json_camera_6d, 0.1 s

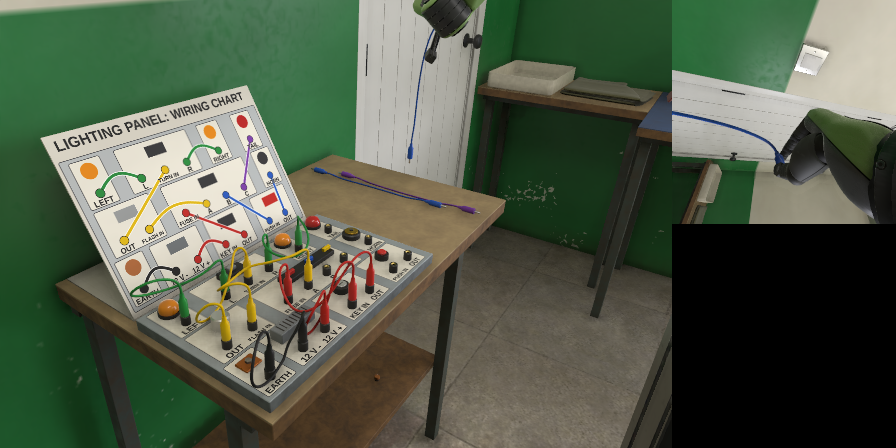R 239 -450 1124, 61 -11 78, -65 -63 42, 0, tips 16 37 124, 16 59 126, 6 45 62, -10 43 55. Camera 1332, 1 -88 -47
{"arm": {"position": [0.239, -0.450, 1.124], "rotation": [-0.446, 0.771, 0.454, -0.654, -0.627, 0.423], "gripper": 0.000, "thumb": [0.016, 0.037, 0.124], "index": [0.016, 0.059, 0.126], "middle": [0.006, 0.045, 0.062], "ring": [-0.010, 0.043, 0.055]}}

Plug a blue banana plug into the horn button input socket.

{"arm": {"position": [0.238, -0.449, 1.124], "rotation": [-0.446, 0.770, 0.456, -0.653, -0.628, 0.423], "gripper": 0.000, "thumb": [0.016, 0.051, 0.119], "index": [0.017, 0.045, 0.121], "middle": [0.006, 0.045, 0.062], "ring": [-0.010, 0.043, 0.056]}}
